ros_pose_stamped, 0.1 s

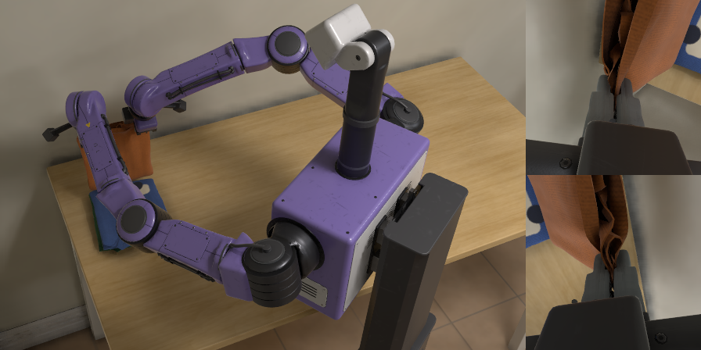R 666 -71 231, 44 -31 -84, 69 -48 54, 8. L 742 40 232, 44 -31 -84, -69 47 -54, 7. Base. Camera -351 963 1466, 38 -60 -70, -83 -55 3
right_pose: {position: {x: 0.6655, y: -0.0705, z: 0.2315}, orientation: {x: 0.850, y: 0.444, z: 0.130, w: 0.251}}
right_gripper: {position: 0.0077}
left_pose: {position: {x: 0.7420, y: 0.0396, z: 0.2316}, orientation: {x: -0.447, y: 0.849, z: -0.252, w: 0.129}}
left_gripper: {position: 0.0067}
base: {forward: 0.0000, left: 0.0000, turn_left: 0.000}

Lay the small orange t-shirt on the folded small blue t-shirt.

right_pose: {position: {x: 0.6687, y: -0.0739, z: 0.2260}, orientation: {x: 0.844, y: 0.440, z: 0.142, w: 0.272}}
right_gripper: {position: 0.0042}
left_pose: {position: {x: 0.7461, y: 0.0356, z: 0.2259}, orientation: {x: -0.443, y: 0.843, z: -0.271, w: 0.142}}
left_gripper: {position: 0.0041}
